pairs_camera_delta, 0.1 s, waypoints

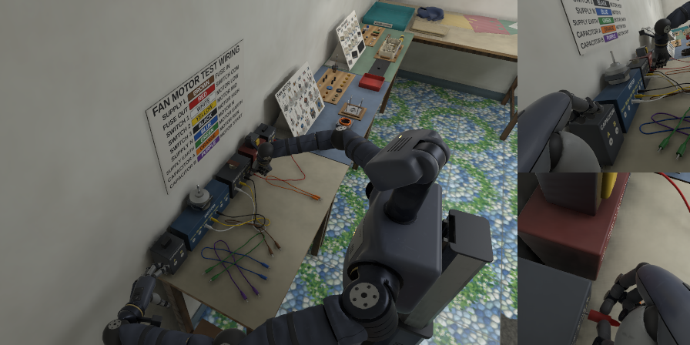R -31 10 1587, -53 69 50, 49 -24 84, 1, tips 16 35 107, 19 55 109, 6 45 62, -10 43 55, -22 43 50. L -294 360 1071, 35 23 91, 13 95 -29, 96, tips 15 12 123, 21 -106 124, 4 -106 125, -13 -107 122, -28 -104 102. Camera 1166, 1 -71 -70

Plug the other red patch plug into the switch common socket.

R: position x=-8 y=-3 z=+3 rotation rx=+0.0 ry=-0.2 rz=+0.2 grip=-1 thumb thumb_x=+5 thumb_y=+20 thumb_z=-12 index index_x=+4 index_y=-19 index_z=-15 middle middle_x=+0 middle_y=-1 middle_z=+1 ring ring_x=+1 ring_y=+0 ring_z=+1 little little_x=+0 little_y=-1 little_z=+0 | L: position x=-2 y=+0 z=+1 rotation rx=+0.2 ry=-0.2 rz=-0.3
